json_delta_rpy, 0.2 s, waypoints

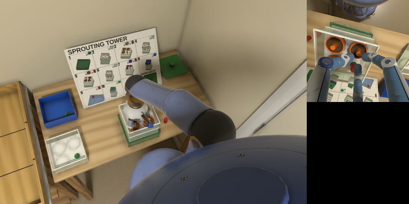R 345 72 168, 0 0 -100, 29 96 0, 19, tips 0 -18 146, 15 9 147, -15 9 147. Base. Camera -35 242 1047, 42 -27 -86, -41 -91 9

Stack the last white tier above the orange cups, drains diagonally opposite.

{"arm": {"position": {"x": 0.0, "y": -0.2, "z": 2.2}, "rotation": {"roll": 0.0, "pitch": 0.1, "yaw": 0.0}, "grip": 0.13, "thumb": {"thumb_x": 0.0, "thumb_y": 0.7, "thumb_z": 0.0}, "index": {"index_x": -0.2, "index_y": -0.3, "index_z": 0.0}, "middle": {"middle_x": 0.6, "middle_y": -0.6, "middle_z": 0.0}}}
